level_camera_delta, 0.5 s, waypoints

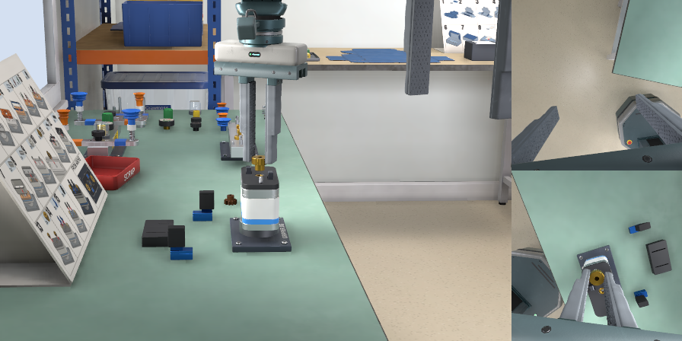R 9 292 1202, 0 100 0, -92 0 38, 23. L 200 132 804, 0 100 0, -40 0 92, 128. Base. Camera 439, 0 26 97, 100 -1 0

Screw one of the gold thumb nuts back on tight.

R502507499500500500495 L500500500500500500500 B500500500
